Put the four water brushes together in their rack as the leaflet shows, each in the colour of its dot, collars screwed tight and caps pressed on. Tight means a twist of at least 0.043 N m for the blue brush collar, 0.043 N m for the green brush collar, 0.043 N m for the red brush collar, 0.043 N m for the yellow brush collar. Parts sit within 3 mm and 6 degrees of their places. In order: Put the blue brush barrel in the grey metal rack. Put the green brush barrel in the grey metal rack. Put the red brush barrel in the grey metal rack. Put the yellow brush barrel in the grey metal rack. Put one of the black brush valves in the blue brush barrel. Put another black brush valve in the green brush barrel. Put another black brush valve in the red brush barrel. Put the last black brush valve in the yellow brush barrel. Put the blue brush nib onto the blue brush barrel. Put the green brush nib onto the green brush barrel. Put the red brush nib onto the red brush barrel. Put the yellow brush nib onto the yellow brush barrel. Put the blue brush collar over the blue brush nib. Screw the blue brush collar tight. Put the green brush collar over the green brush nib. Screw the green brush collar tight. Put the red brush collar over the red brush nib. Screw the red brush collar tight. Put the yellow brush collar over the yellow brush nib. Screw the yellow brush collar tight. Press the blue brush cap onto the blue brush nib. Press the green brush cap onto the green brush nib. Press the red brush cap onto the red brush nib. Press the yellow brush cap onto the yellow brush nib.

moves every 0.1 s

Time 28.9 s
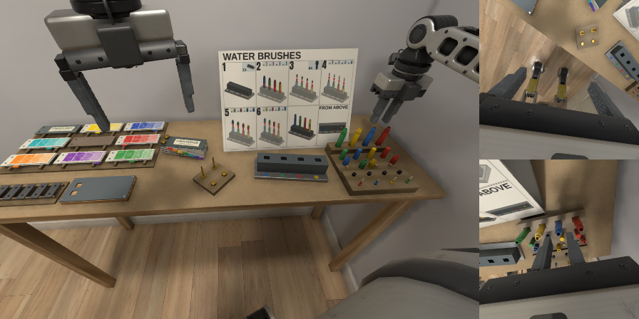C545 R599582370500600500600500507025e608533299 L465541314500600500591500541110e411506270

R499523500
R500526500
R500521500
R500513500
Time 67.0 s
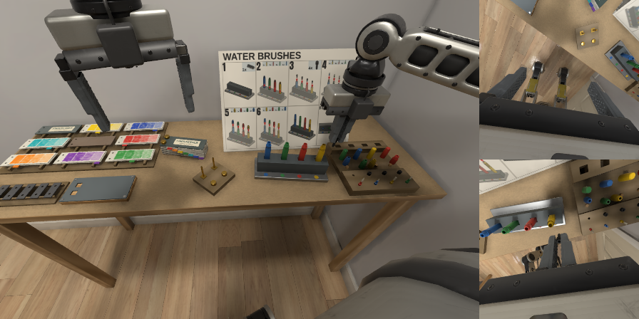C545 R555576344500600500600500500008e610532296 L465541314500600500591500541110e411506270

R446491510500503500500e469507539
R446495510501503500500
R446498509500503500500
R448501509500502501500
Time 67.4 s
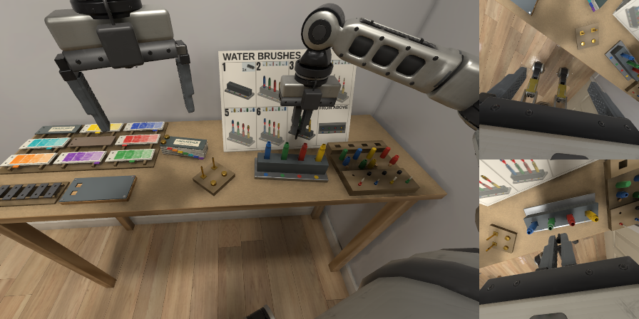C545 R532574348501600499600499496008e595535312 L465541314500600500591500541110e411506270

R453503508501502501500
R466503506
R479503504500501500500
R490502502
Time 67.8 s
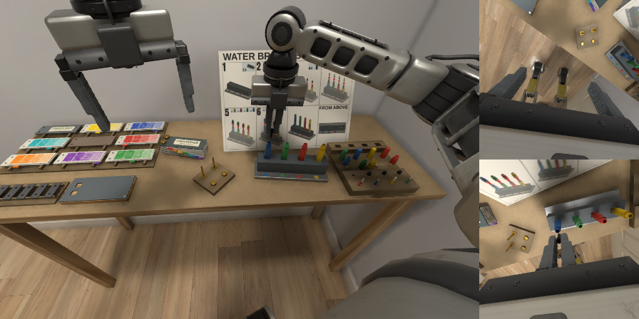C545 R519576351500600500600500494008e582537320 L465541314500600500591500541110e411506270

hold
hold
hold
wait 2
R500502500
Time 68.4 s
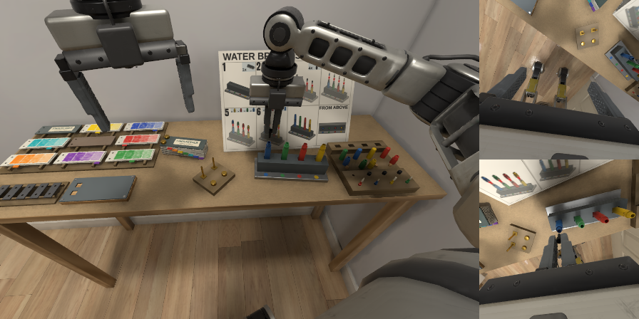C545 R518576351500600500600500494008e582537321 L465541314500600500591500541110e411506269

R500505501
R500506501
R500506500
R500506500
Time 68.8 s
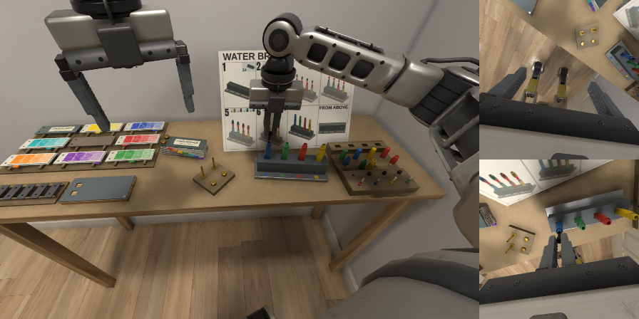C545 R518578351500600500600500494008e582538320 L465541314500600500591500541110e411506269

R501506500
R501506500
R500506500
R500506500
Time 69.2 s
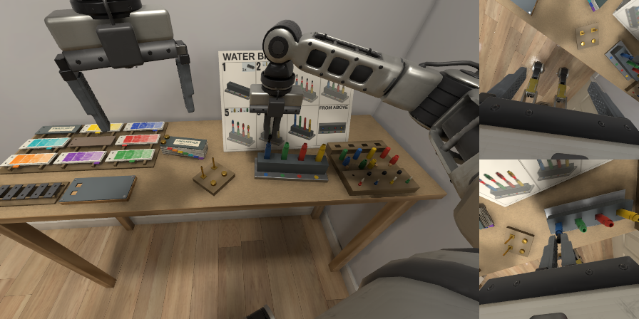C545 R518581351500600500600500494008e582539320 L465541314500600500591500541110e411506269

R500506500
R500505500
R500505500
R500506500500500500515
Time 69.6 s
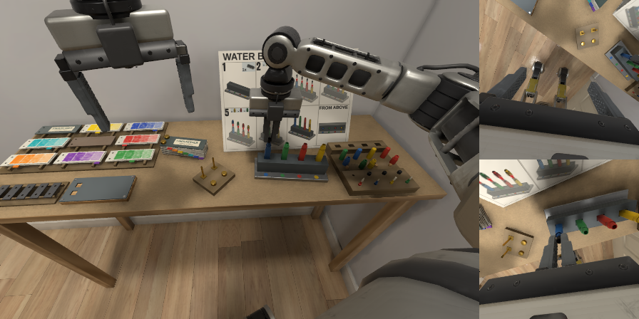C545 R518583351500600500600500494009e582540320 L465541314500600500591500541110e411506269

R500505500500500500514
hold
hold
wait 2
R500494500
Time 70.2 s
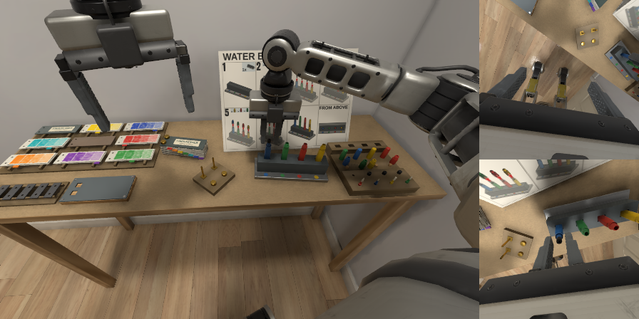C545 R518584351500600500600500494022e582540320 L465541314500600500591500541110e411506269

R502488500
R510486498
R521487497500499500500
R536491495500498500500
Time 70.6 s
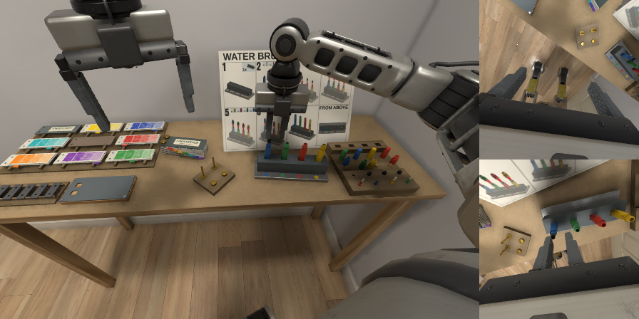C545 R523579350500600500600500494022e586538318 L465541314500600500591500541110e411506269

R547496493500498500500
R552500492500497500500
R553503493500497500500
R553506493500498500500
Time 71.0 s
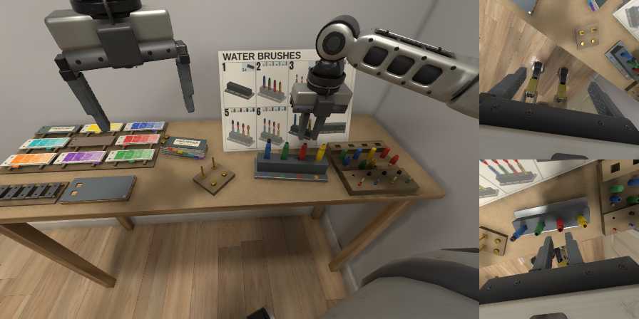C545 R544578347500600500600500498022e602535306 L465541314500600500591500541110e411506270

R553508492500498500500
R553510492500497500500
R552513493499497500500
R551516493499498499500
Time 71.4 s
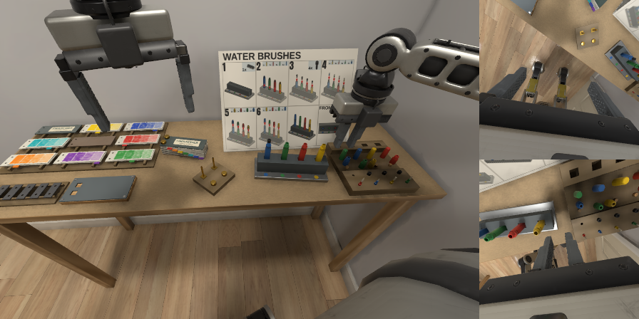C545 R567583344499600500600501502022e614530289 L465541314500600500591500541110e411506270

R549519493500498499500
R545522493500497500500e512491472
R538524495
R525521497500499500500
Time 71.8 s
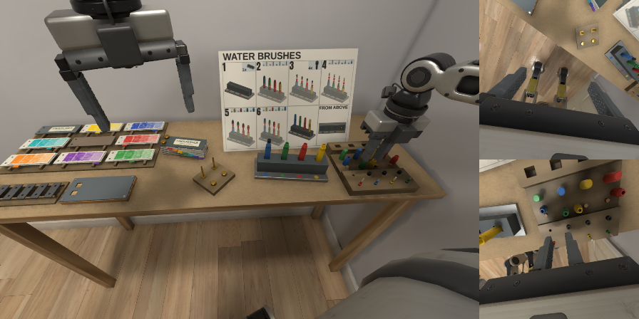C545 R586592341499600500600501505022e619526278 L465541314500600500591500541110e411506270

R514515498500499499500
R506507499
hold
hold
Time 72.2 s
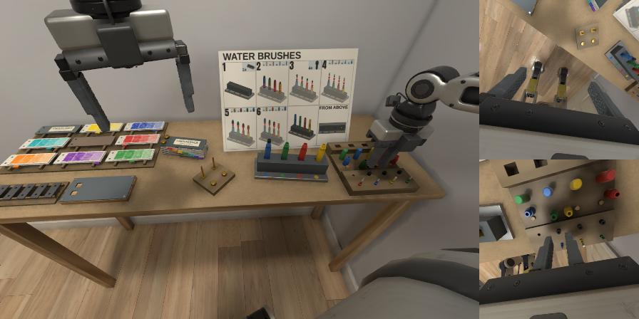C545 R590596341500600500600500506022e619525277 L465541314500600500591500541110e411506269

hold
R499505500
R499511500
R500517500
R500519500
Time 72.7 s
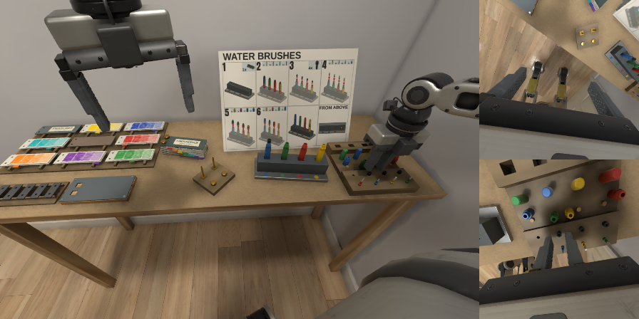C545 R590600341500600500600500506022e619526278 L465541314500600500591500541110e411506269

R500516500
R500510500
hold
R500501500
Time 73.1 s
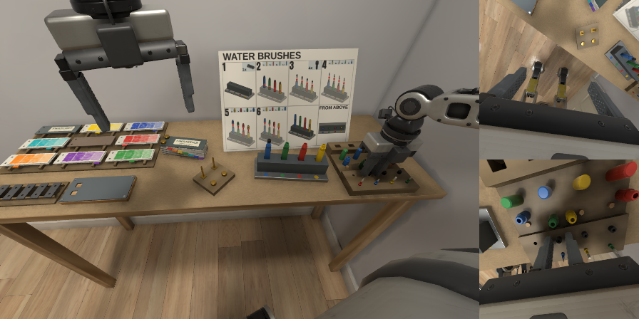C545 R590605341500600500600500506022e619526279 L465541314500600500591500541110e411506269

R500500500500500500478
hold
hold
hold
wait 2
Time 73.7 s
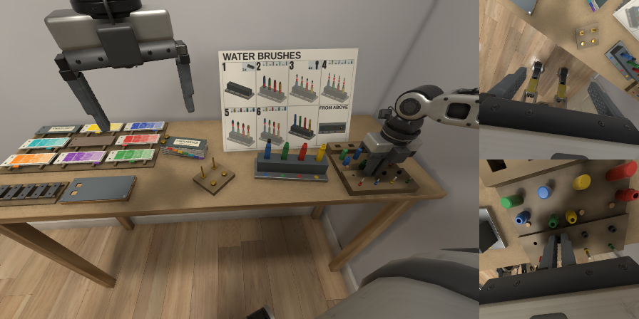C545 R590605341500600500600500506008e619526279 L465541314500600500591500541110e411506269

R500496500
R500490500
R500484500
R499479500
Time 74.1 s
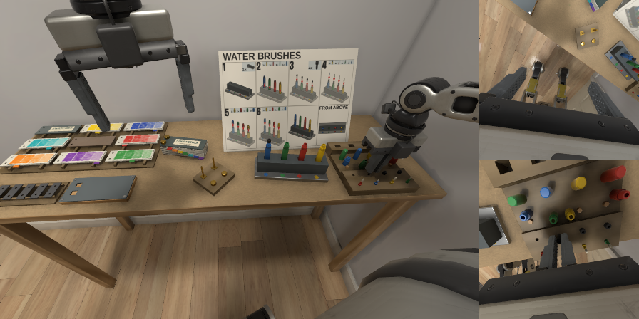C545 R590600341500600500600500506008e619526278 L465541314500600500591500541110e411506269

R493472501500501500500
R485467502500502500500
R473466504500503500500
R462468506500503500500
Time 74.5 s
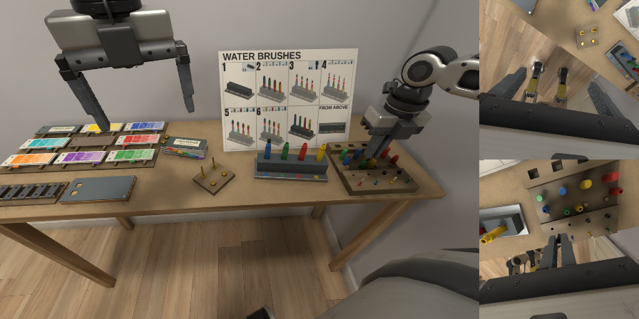C545 R581586342500600500600500503008e619526279 L465541314500600500591500541110e411506270

R454473508500503500500
R451478508
R449483508499502500500
R448486508500503500500
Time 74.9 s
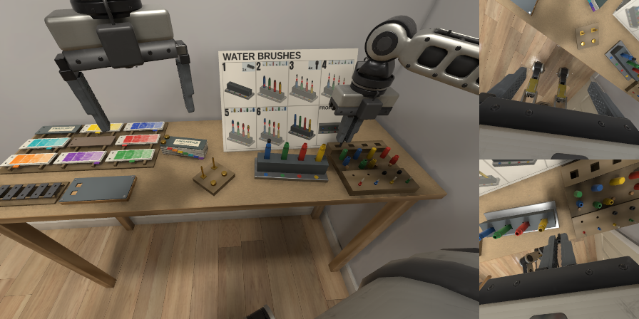C545 R560577345501600500600499499008e612531293 L465541314500600500591500541110e411506270

R447489509500504501500e473509538
R448492508500503501500e468507537
R450496508500502500500e467506534
R454501507500502500500
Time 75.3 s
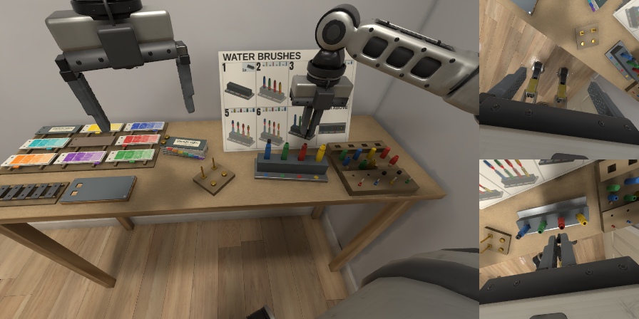C545 R538575349500600500600500495008e599535309 L465542314500600500591500541110e411506270

R467503505500502500500
R480504503
R491503501
hold
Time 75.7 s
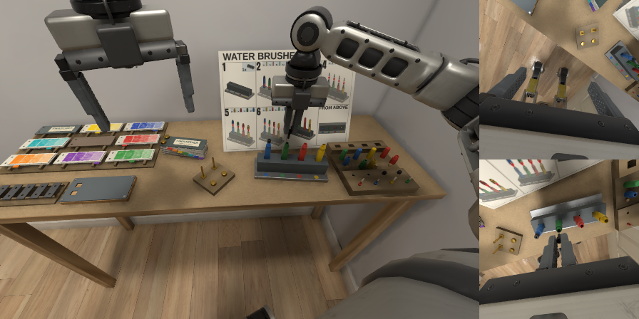C545 R530575350500600500600500494008e591536315 L465541314500600500591500541110e411506269

hold
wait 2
R500501500
R500503500
R500505501
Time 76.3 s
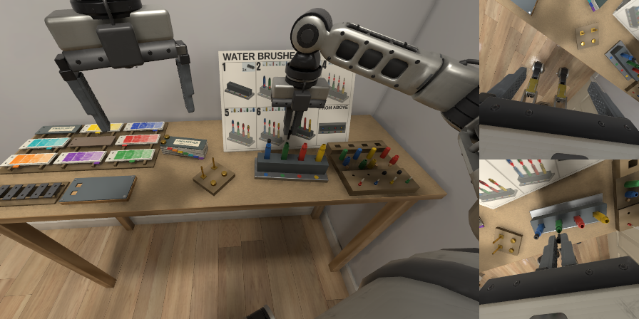C545 R530576350500600500600500494008e591537315 L465541314500600500591500541110e411506270

R500505501
R500505500
R500506500
R500506500
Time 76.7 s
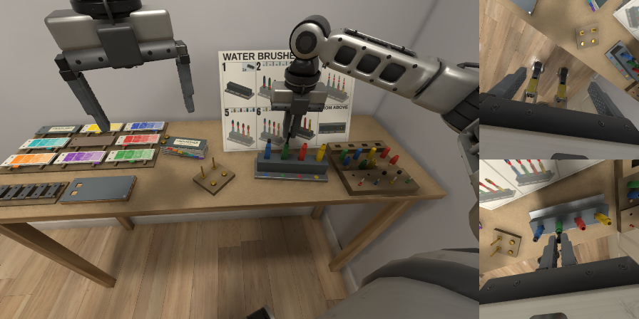C545 R530579350500600500600500494008e591537315 L465541314500600500591500541110e411506270

R500506500
R500506500
R500506500
R500505500
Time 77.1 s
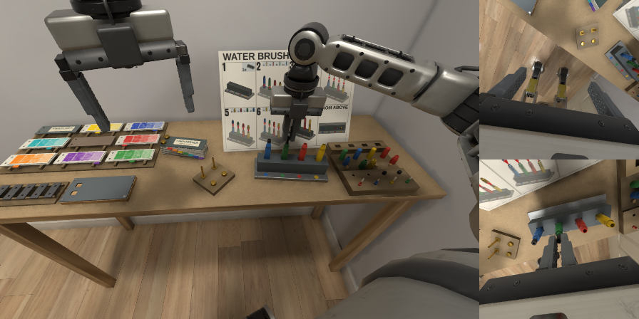C545 R530581350500600500600500494008e592538314 L465541314500600500591500541110e411506269

R500505500
R500506500
R500506500
R500504500500501500514
